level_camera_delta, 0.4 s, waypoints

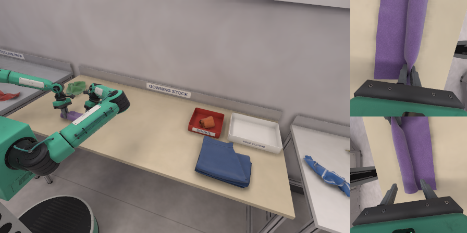R -535 837 1001, -32 90 -30, 29 40 87, 64. L -721 872 1037, 12 95 -28, -31 -23 -92, 10. Base. Camera 901, 4 62 78, 100 -7 0

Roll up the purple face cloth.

R500496502525500491497 L501499503481500506498 B500500500
